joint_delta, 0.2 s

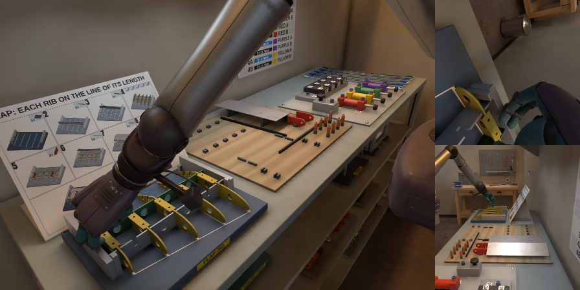R joints -44 51 4 87 -62 -1 0, 513 460 81, 58 -9 -81, -6 99 -15, 23, tips 15 27 125, 24 65 125, 6 66 125, -10 41 61, -21 40 56. Torso joints 759. Base. Camera 76 590 444, 63 -62 -46, -72 -69 -7

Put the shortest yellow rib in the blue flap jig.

R507499510498497505498502t500500500i500505501m500501500r500499503l501500501 B500500500
